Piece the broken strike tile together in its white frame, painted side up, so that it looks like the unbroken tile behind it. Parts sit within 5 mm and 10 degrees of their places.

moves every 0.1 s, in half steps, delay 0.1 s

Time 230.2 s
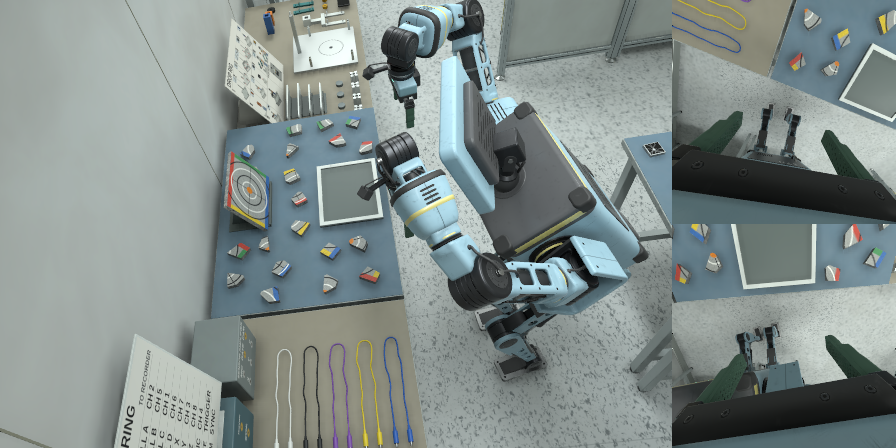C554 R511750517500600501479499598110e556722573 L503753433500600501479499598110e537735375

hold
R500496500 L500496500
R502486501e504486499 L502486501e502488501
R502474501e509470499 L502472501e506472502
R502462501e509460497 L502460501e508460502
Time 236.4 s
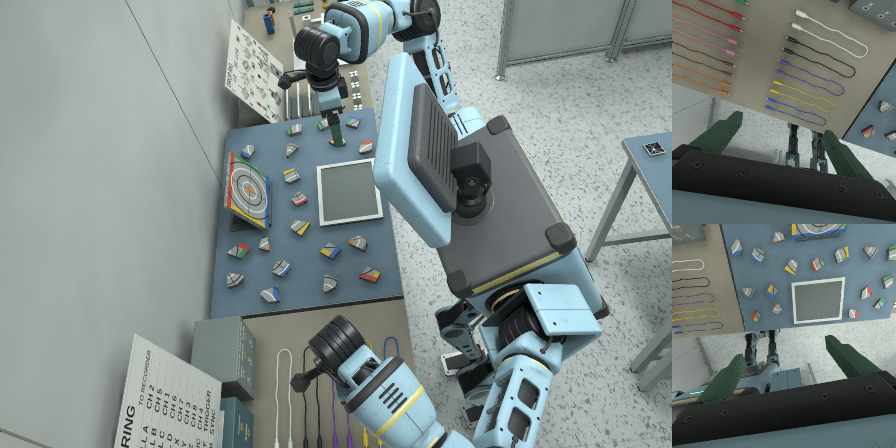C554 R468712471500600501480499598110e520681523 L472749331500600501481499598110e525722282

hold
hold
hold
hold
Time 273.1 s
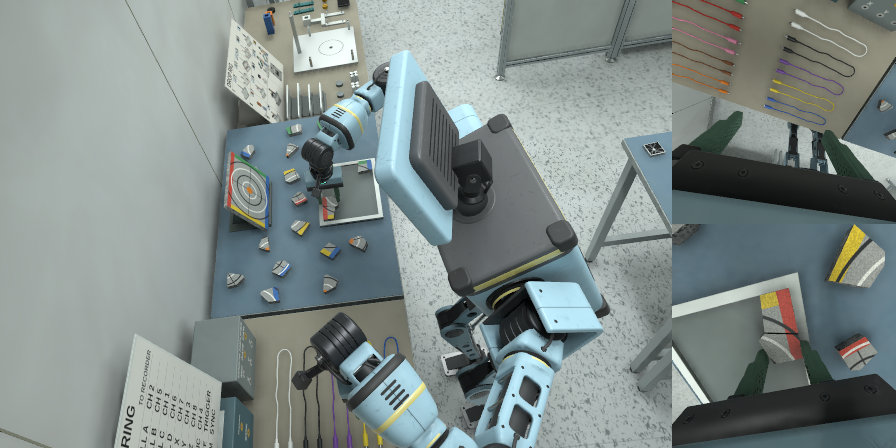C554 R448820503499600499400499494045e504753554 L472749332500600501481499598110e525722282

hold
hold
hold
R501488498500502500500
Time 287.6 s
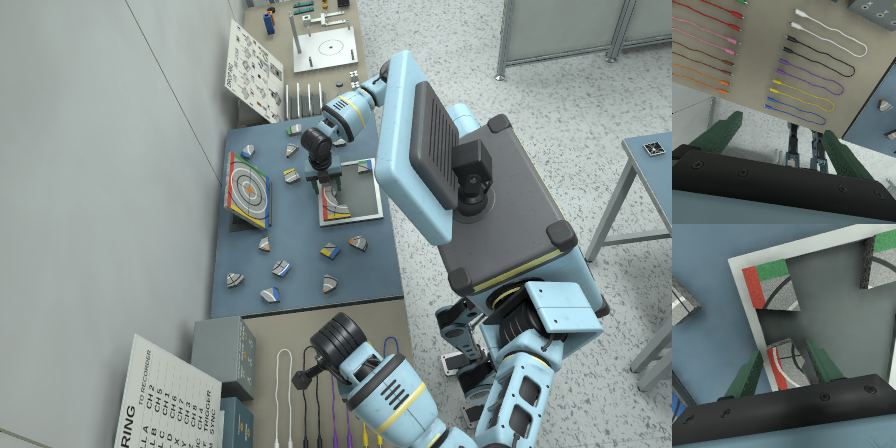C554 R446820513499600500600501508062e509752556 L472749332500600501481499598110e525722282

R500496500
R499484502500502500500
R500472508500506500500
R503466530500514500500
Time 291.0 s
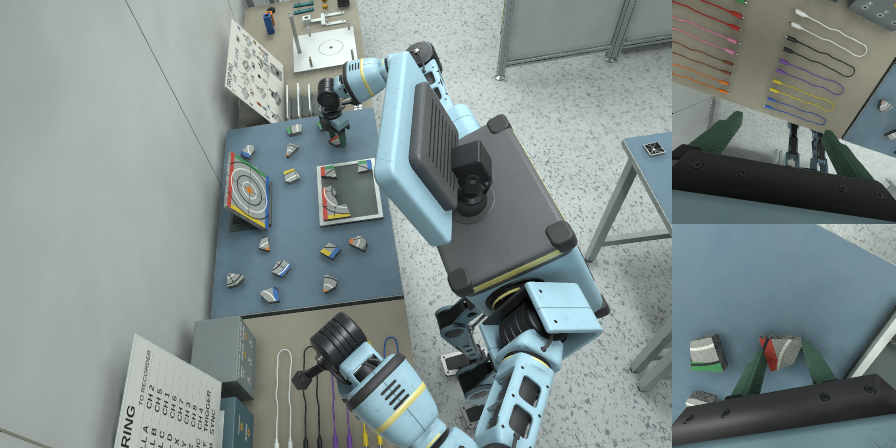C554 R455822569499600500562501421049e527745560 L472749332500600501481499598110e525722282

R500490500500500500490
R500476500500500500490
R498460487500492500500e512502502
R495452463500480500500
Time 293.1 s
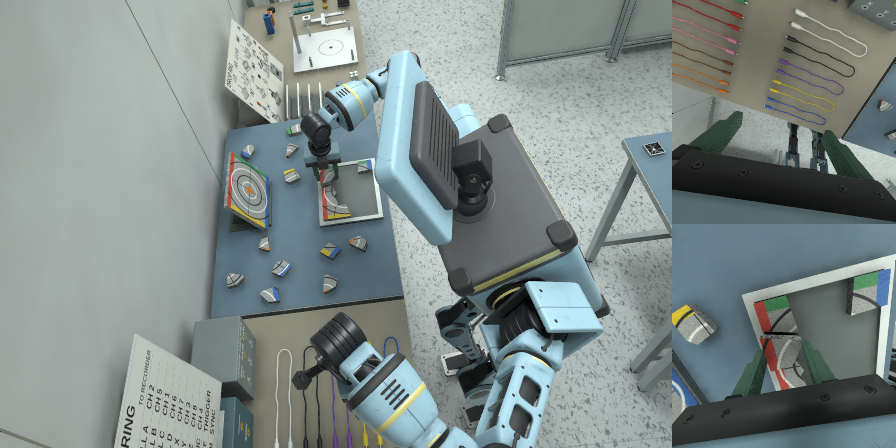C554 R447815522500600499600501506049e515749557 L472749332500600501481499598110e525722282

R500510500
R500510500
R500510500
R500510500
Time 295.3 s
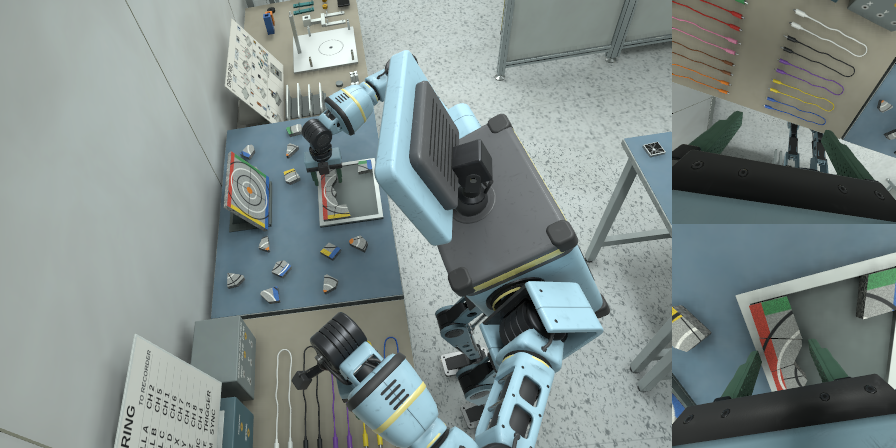C554 R447820522499600499600501506066e514750557 L472749332500600501481499598110e525722282

R498472501500492500500
R484464505500474500500
R467464511500450500500
R452474514500428500500
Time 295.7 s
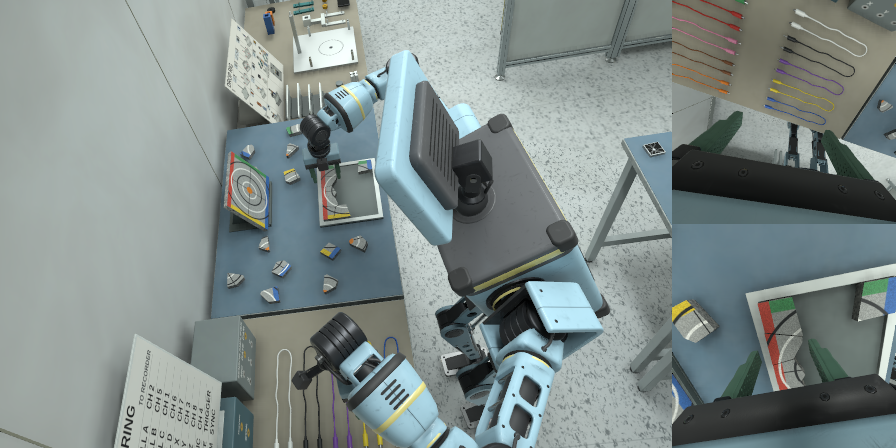C554 R444814523499600500598501521066e512750557 L472749332500600501481499598110e525722282

R444486518502412501500
R442494520502406501500
R442498520500404500500
R442500518500404500500
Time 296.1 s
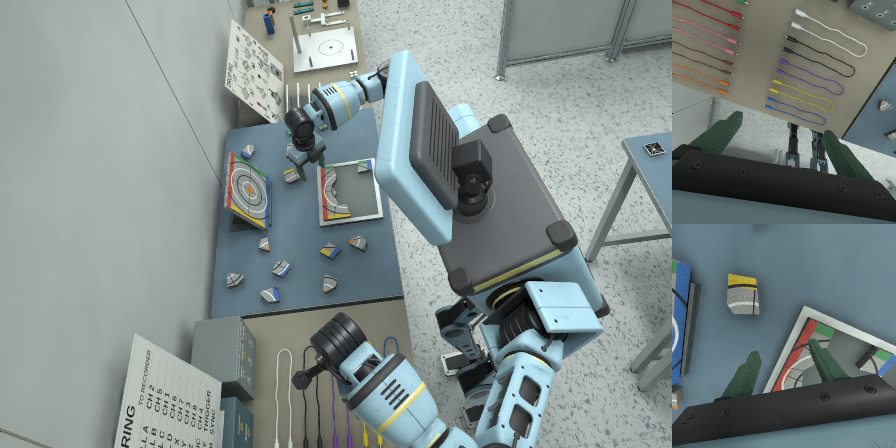C554 R432811527499600500564501577066e503754553 L472749332500600501481499598110e525722282

R442502520501404502500
R444504520501408502500e458504479
R446506519500420500500e458506474
R452506514500438500500e460508475
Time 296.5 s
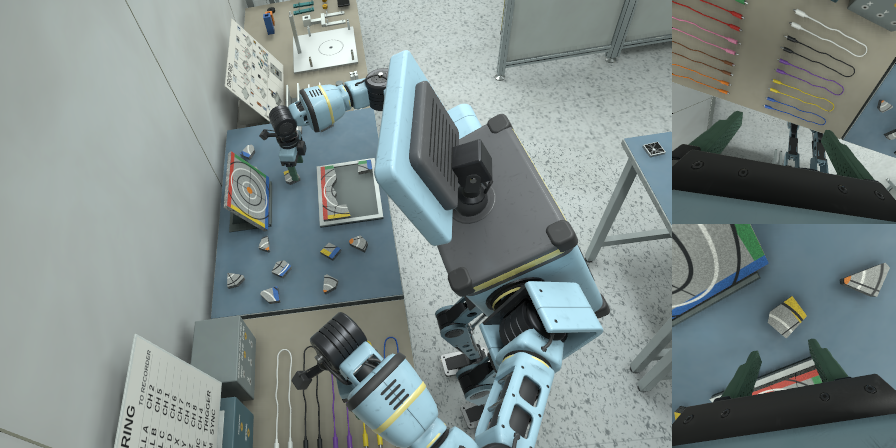C554 R419812532499600499500501600066e493756548 L472749332500600501481499598110e525722282

R462510514502456501500
R474506511502472501500
R488500505
hold
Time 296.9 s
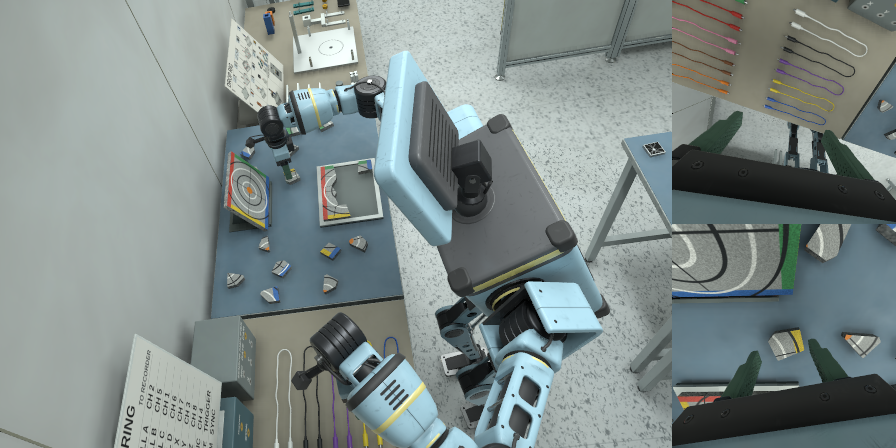C554 R412813534499600499470500596066e488757545 L472749332500600501481499598110e525722282

hold
hold
R498514499
R498528499
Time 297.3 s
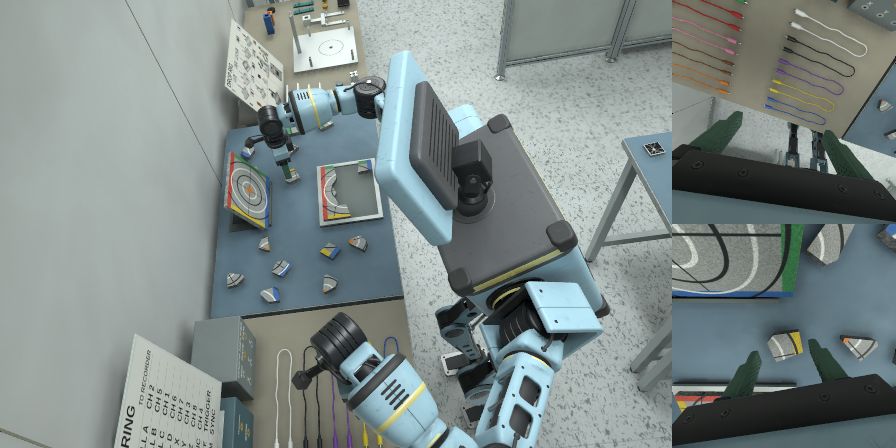C554 R412813534499600500471500596066e488757545 L472749332500600501481499598110e525722282

R498536499
R500534500
R500528500
R500518500
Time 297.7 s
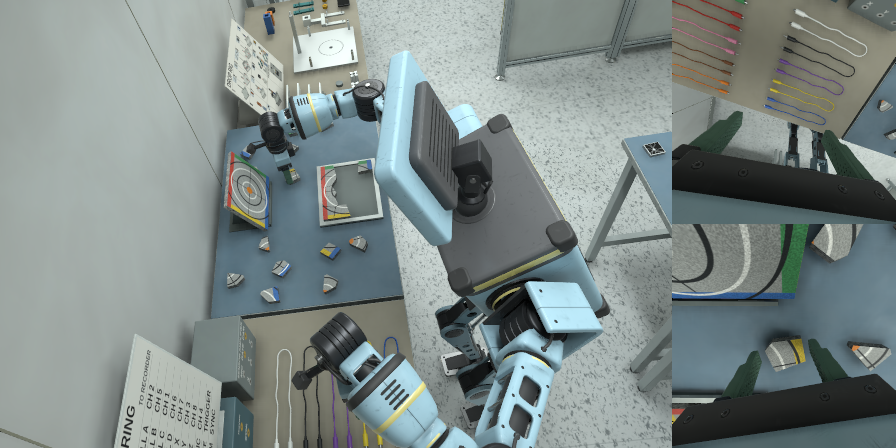C554 R412821534499600500471500596066e488760544 L472749332500600501481499598110e525722282

hold
R500502500
hold
hold
R500500500499500502460
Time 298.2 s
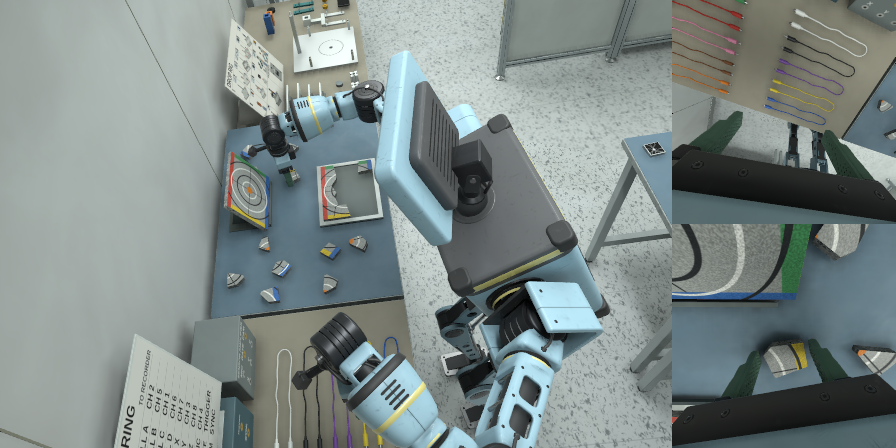C554 R412822534499600500471500596066e488760544 L472749332500600501481499598110e525722282

R500500500499500502460
R502500501500500500460
R500500500501500498490
R500490500500500500490
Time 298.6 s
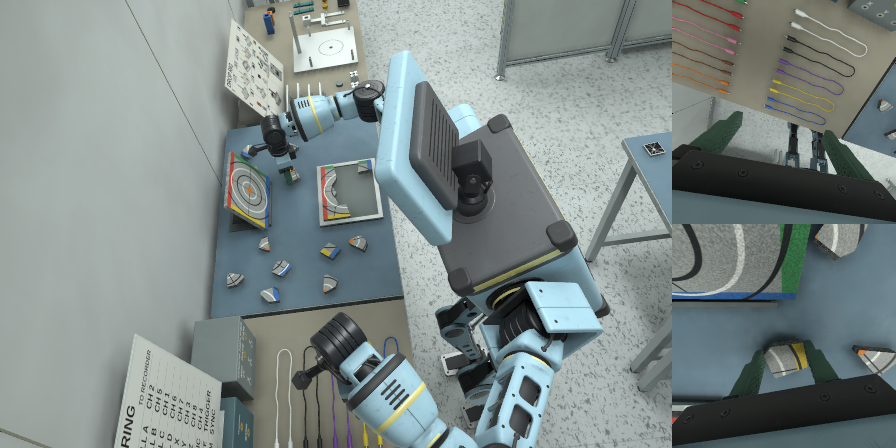C554 R412822534499600500471500596053e488760544 L472749332500600501481499598110e525722282

R500474500500498500490
R511460493500486500500
R530452478500464500500
R550458465500438500500
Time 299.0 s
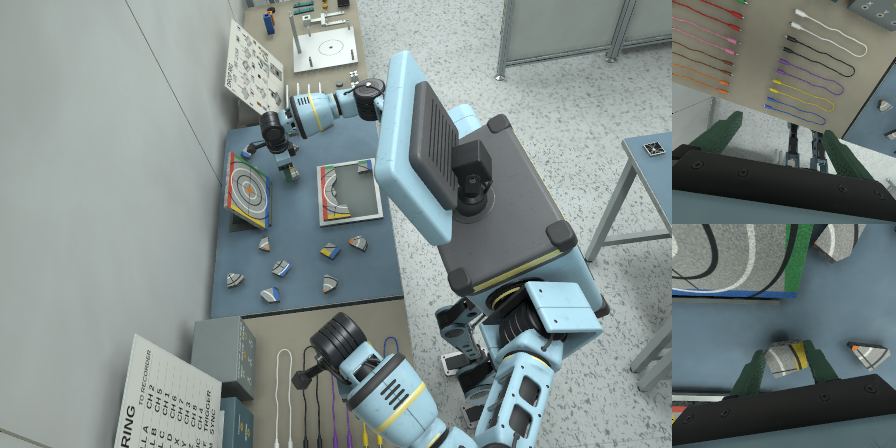C554 R413816533499600500463500593053e491757546 L472749332500600501481499598110e525722282

R567472453500416500500
R572486449500402500500
R569494452501398498500
R566500455499398498500
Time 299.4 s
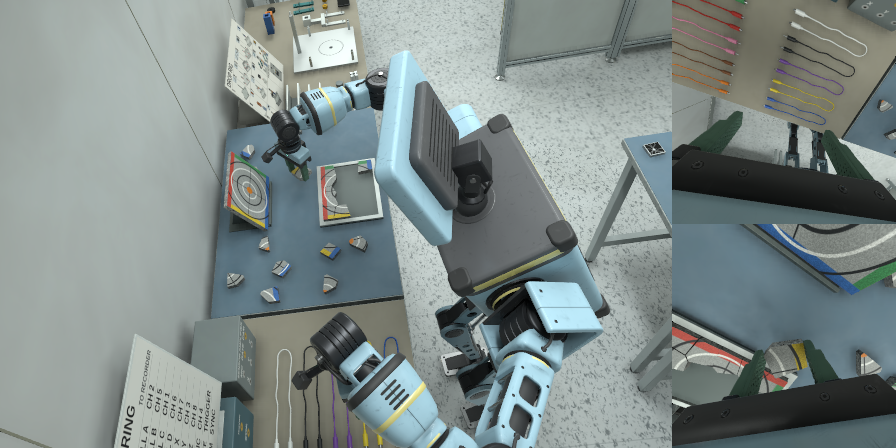C554 R426811524498600500419499559053e499755551 L472749332500600501481499598110e525722282

R563500457499398498500
R562500456500398500500
R559500457500398500500
R561500458501398498500
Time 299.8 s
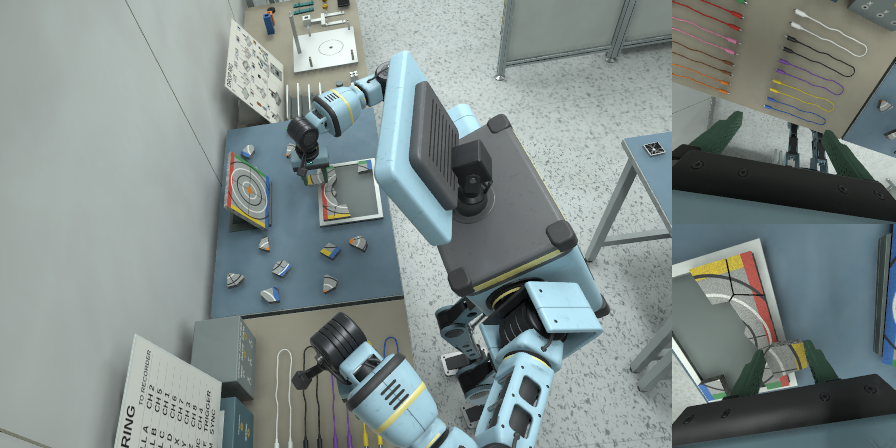C554 R442811513499600500403499475053e507752555 L472749332500600501481499598110e525722282

R561500458499398498500
R563502457498400499500
R569504452500400500500
R569506452500408500500
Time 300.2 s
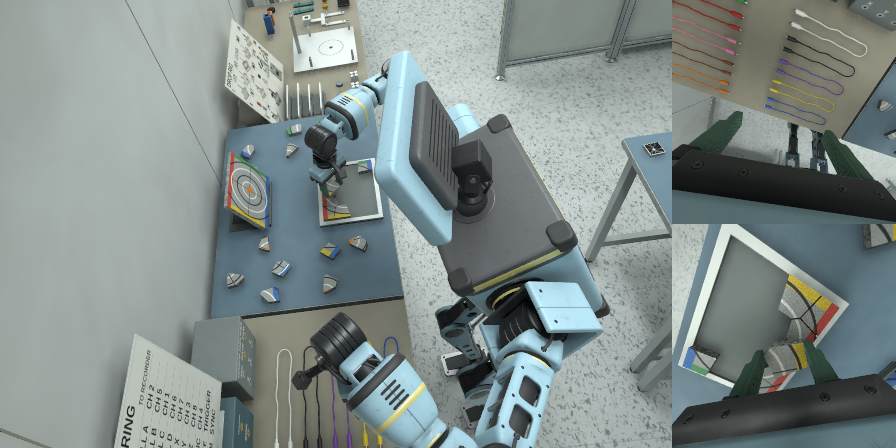C554 R456811504500600499448499414053e512751557 L472749332500600501481499598110e525722282

R563508457500422500500
R553508464500440500500
R540510471499460498500
R525508480499478498500
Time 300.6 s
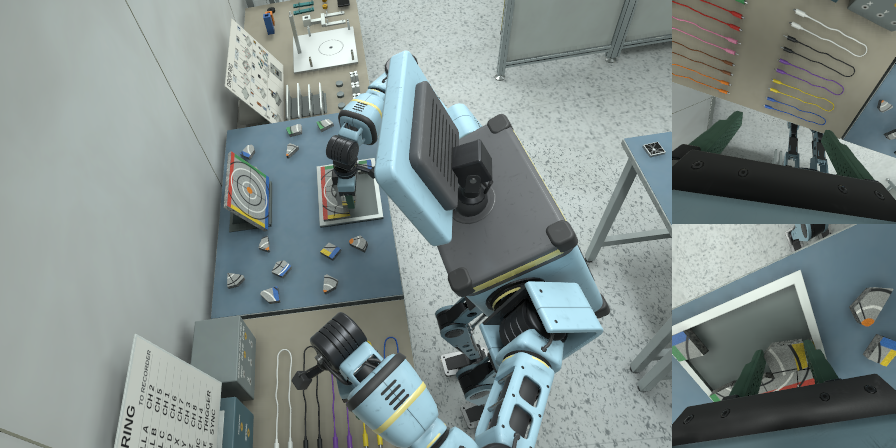C554 R469813494500600500500500400053e513750557 L472749332500600501481499598110e525722282

R509504492500492500500
hold
hold
hold
R502502501
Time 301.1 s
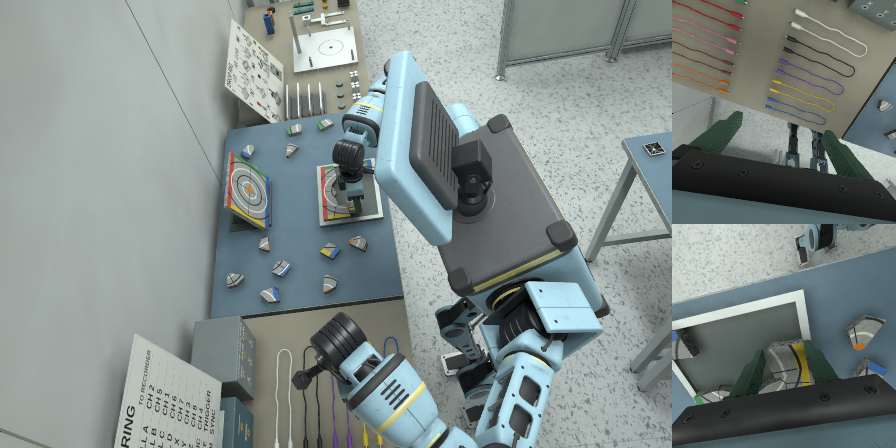C554 R471814493500600500507500400053e512751557 L472749332500600501481499598110e525722282

R502506501
R500510500
R500510500
R500510500
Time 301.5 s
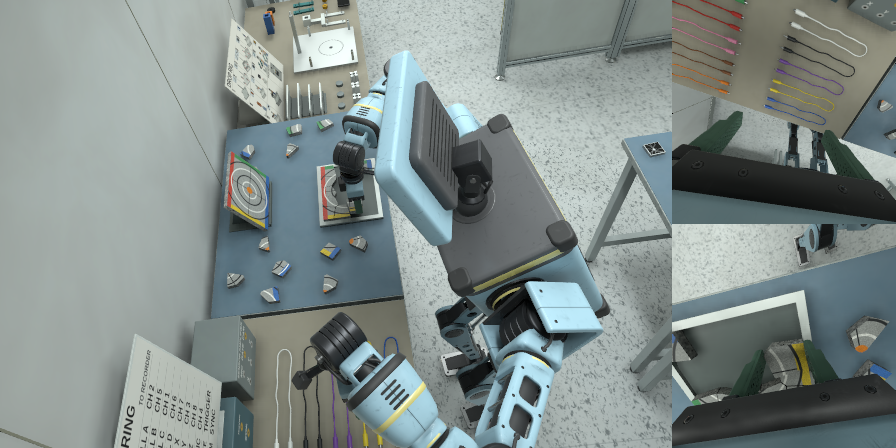C554 R471816493500600500507500400053e512751557 L472749332500600501481499598110e525722282

R500508500
R498508499
R500510500
R500510500
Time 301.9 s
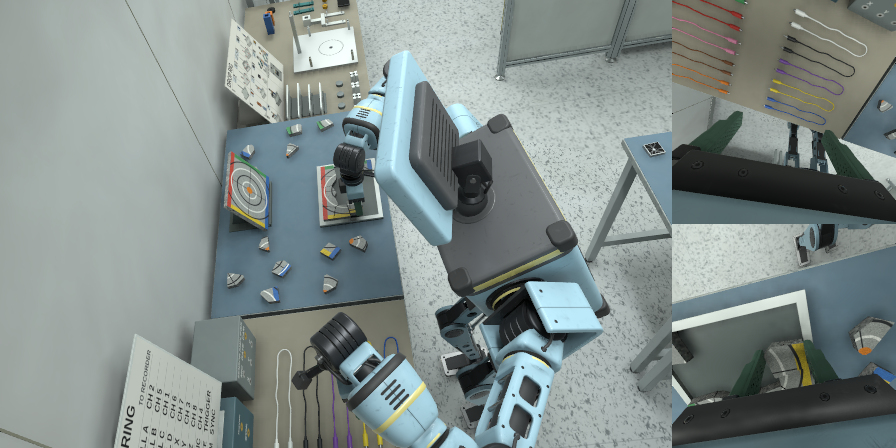C554 R471818493500600500507500400053e512751557 L472749332500600501481499598110e525722282

R500510500
R499508498
R497506497
hold
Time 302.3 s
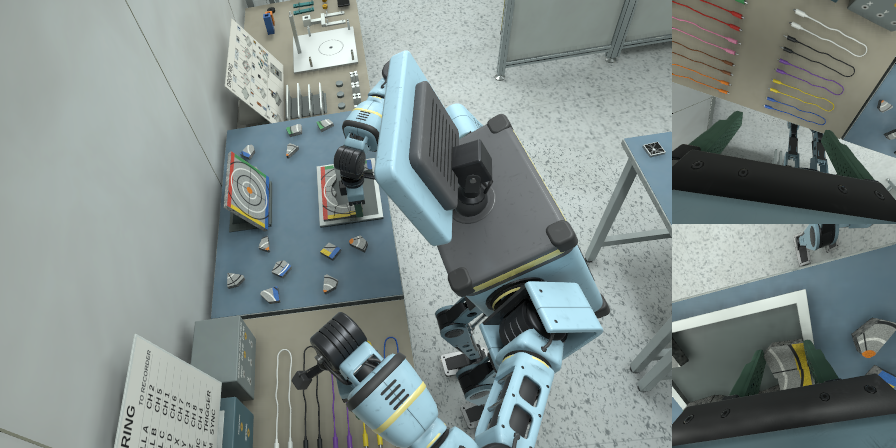C554 R471820492500600500506500400053e511752556 L472749332500600501481499598110e525722282

hold
hold
R501500498500500500510
R500500500500500500509
R500500500
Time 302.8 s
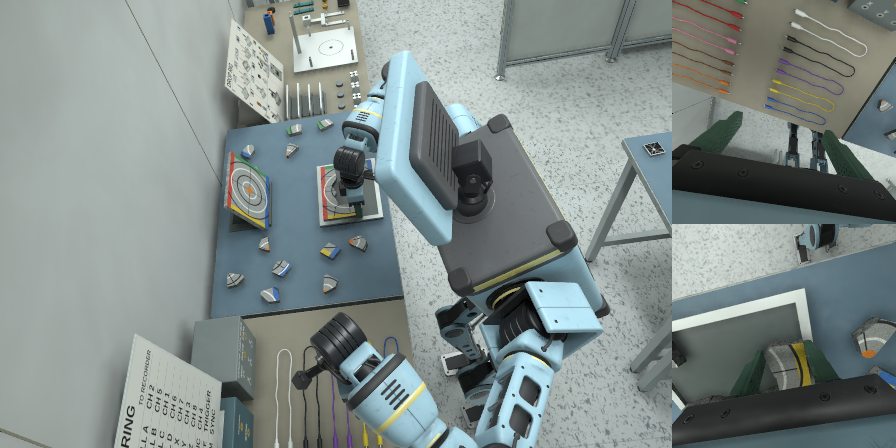C554 R471820492500600500507500400062e511752556 L472749332500600501481499598110e525722282

hold
R500492500
R498478499
R489468488500504500500
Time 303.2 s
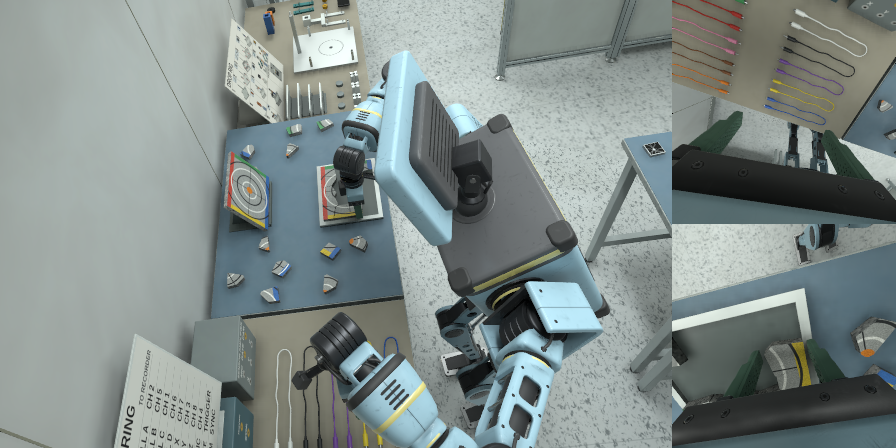C554 R471818492500600500507500400062e511752556 L472749332500600501481499598110e525722282

R471464470500508500500
R453470450500514500500
R433480431500522500500
R422490422500526500500
